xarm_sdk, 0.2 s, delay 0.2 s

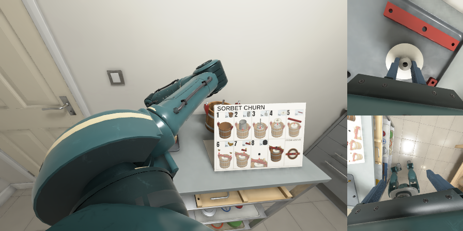R 337 -104 376, 0 0 -100, 0 -100 0, 110. L 223 611 49, 4 20 -98, 98 -19 0, 31. Base. Head 62 35. Camera 71 78 512, 39 73 -57, 88 -47 0
right.set_servo_cartesian([336.6, -104.2, 376.0, -179.9, 0.0, 0.0])
right.set_gripper_position(850)
left.set_servo_cartesian([223.0, 611.0, 48.6, 179.9, -12.1, 78.9])
left.set_gripper_position(238)
base.move(0.0, 0.0, 0.0)
head.move(62.1, 34.5)

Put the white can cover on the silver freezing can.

right.set_servo_cartesian([336.6, -104.4, 376.0, -179.9, 0.0, 0.0])
left.set_servo_cartesian([223.0, 610.9, 79.6, 179.9, -12.0, 79.1])
left.set_gripper_position(2)
base.move(-0.2, 0.0, 0.0)
